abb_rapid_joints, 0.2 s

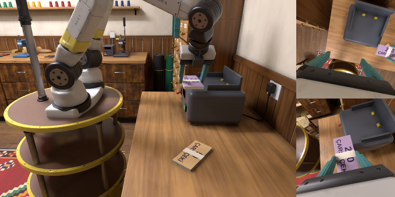R joints 0 28 -26 84 32 81 -122, 606 -226 224, 0 50 -87, 100 0 0, 69. L joints -18 18 0 76 -9 89 19, 565 54 369, 0 0 -100, 0 -100 0, 110. Camera 471 -956 439, -4 93 -38, 100 4 -1
T_ROB_R: MoveAbsJ [-0.5,28.4,-26.2,84.4,31.6,80.7,-122.4], vmax, fine, tool0;
T_ROB_R: g_MoveTo 69.0;
T_ROB_L: MoveAbsJ [-18.4,17.9,0.3,76.0,-8.8,89.0,19.1], vmax, fine, tool0;
T_ROB_L: g_MoveTo 110.0;

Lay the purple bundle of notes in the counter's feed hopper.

T_ROB_R: MoveAbsJ [-2.4,32.3,-24.4,78.2,32.9,81.1,-117.5], vmax, fine, tool0;
T_ROB_R: g_MoveTo 55.0;
